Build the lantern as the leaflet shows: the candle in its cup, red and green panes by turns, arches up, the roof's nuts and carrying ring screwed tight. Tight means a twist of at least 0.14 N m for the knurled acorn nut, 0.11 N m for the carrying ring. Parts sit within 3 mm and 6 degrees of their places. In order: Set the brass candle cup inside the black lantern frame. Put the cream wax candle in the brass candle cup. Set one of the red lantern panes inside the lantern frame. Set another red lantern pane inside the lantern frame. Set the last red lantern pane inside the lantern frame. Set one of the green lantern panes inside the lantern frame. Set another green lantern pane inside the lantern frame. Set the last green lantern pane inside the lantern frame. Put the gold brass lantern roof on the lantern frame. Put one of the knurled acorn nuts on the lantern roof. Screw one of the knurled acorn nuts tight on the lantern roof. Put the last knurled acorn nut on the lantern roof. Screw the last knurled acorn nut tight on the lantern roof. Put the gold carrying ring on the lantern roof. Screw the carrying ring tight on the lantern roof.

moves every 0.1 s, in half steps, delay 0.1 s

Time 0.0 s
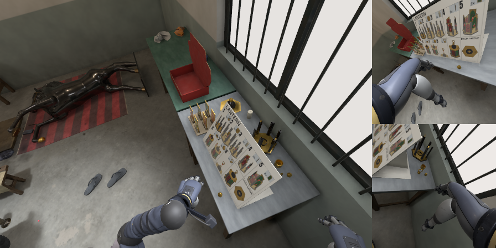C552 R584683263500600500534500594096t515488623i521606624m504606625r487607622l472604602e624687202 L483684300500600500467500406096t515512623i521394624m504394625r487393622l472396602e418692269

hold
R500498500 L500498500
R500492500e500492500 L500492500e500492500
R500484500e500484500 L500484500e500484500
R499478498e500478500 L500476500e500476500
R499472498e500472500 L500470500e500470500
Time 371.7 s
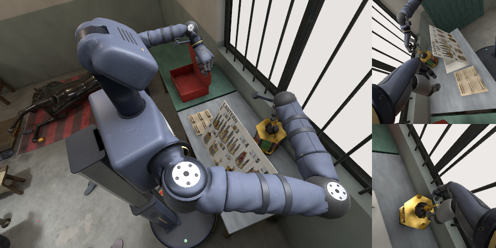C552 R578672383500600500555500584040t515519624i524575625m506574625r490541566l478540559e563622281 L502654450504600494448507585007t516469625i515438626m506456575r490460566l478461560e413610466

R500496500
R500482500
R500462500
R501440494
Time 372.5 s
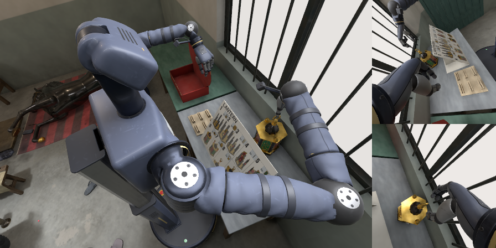C552 R578655376500600500553500585040t515519624i524575625m506574625r490541566l478540559e564616277 L502654451504600494448507585007t516469625i515438626m506456575r490460566l478461560e413610466

R505472390500490500500
R507482391500488500500
R507484401499490502500
R504488425499492502500
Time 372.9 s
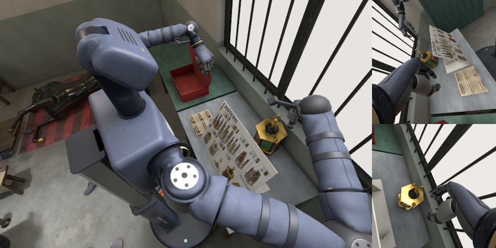C552 R579649354501600500547499588040t515519624i524575625m506574625r490541566l478540559e558613256 L502654450504600494449507585007t516469625i515438626m506456575r490460566l478461560e413610466

R502492448499494502500
R501496474
hold
R500502500
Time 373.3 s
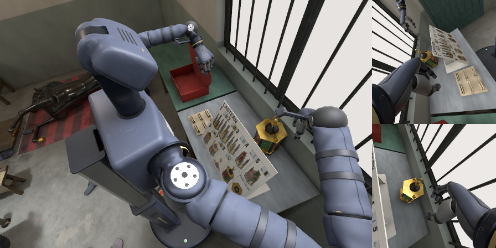C552 R580647344500600500544500590040t515519624i524575625m506574625r490541566l478540559e553612245 L502654450504600494448507585007t516469625i515438626m506456575r490460566l478461560e413610466

hold
hold
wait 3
R501498503
hold
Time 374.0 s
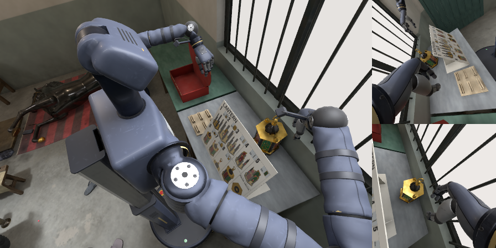C552 R580648344500600500544500590040t515519624i524575625m506574625r490541566l478540559e553612245 L502654450504600494448507585007t516469625i515438626m506456575r490460566l478461560e413610466

hold
hold
hold
hold
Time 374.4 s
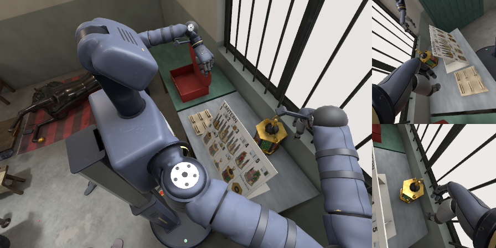C552 R580647345500600500544500590040t515519624i524575625m506574625r490541566l478540559e553612245 L502654450504600494448507585007t516469625i515438626m506456575r490460566l478461560e413610466

hold
hold
hold
hold
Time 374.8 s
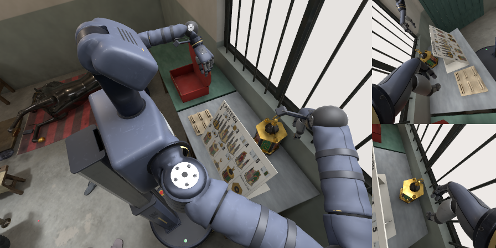C552 R580647345500600500544500590040t515519624i524575625m506574625r490541566l478540559e553612245 L502654450504600494448507585007t516469625i515438626m506456575r490460566l478461560e413610466

done
